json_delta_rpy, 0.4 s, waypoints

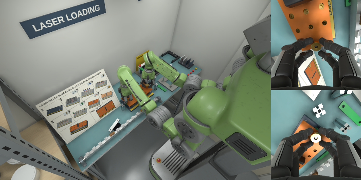R 529 -15 56, 0 1 -100, -75 -66 0, 12, tips 18 -14 147, 18 14 147, -18 15 147, -18 -14 147. L 520 190 64, 0 0 -100, -97 25 0, 12, tips 19 14 146, 18 -14 147, -18 -14 147, -18 14 146. Base. Camera 46 508 874, 48 -40 -78, -64 -77 0

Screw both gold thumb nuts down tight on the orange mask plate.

{"right": {"position": {"x": 0.5, "y": -0.1, "z": 0.3}, "rotation": {"roll": -0.3, "pitch": -0.5, "yaw": 53.7}, "thumb": {"thumb_x": 0.4, "thumb_y": -0.3, "thumb_z": 0.0}, "index": {"index_x": 0.0, "index_y": 0.7, "index_z": 0.1}, "middle": {"middle_x": 0.0, "middle_y": 0.0, "middle_z": 0.1}, "ring": {"ring_x": 0.0, "ring_y": -0.4, "ring_z": 0.2}}, "left": {"position": {"x": -0.2, "y": 0.3, "z": -3.7}, "rotation": {"roll": 0.5, "pitch": 0.0, "yaw": 48.8}, "thumb": {"thumb_x": 0.0, "thumb_y": 0.0, "thumb_z": -0.1}, "index": {"index_x": 0.0, "index_y": -0.5, "index_z": -0.1}, "middle": {"middle_x": 0.0, "middle_y": -0.2, "middle_z": -0.1}, "ring": {"ring_x": 0.0, "ring_y": -0.1, "ring_z": 0.0}}}
